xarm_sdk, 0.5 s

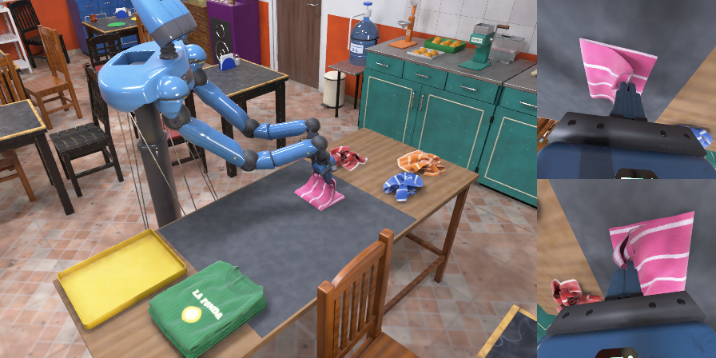R 719 -97 892, 24 13 -96, -75 -60 -27, 4. L 668 -17 898, 10 -27 -96, 78 62 -9, 2. Base. Camera 519 -1696 1981, -4 83 -56, 100 3 -3
right.set_servo_cartesian([719.2, -97.3, 892.3, -164.1, -2.7, -52.1])
right.set_gripper_position(37)
left.set_servo_cartesian([667.8, -17.2, 898.5, -174.4, 16.1, 129.9])
left.set_gripper_position(20)
base.move(0.0, 0.0, 0.0)

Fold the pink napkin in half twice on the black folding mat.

right.set_servo_cartesian([681.6, -129.5, 938.0, -166.4, -4.3, -52.4])
right.set_gripper_position(36)
left.set_servo_cartesian([630.2, -47.0, 945.0, -177.9, 18.7, 129.3])
left.set_gripper_position(37)
base.move(0.0, -0.1, 0.0)
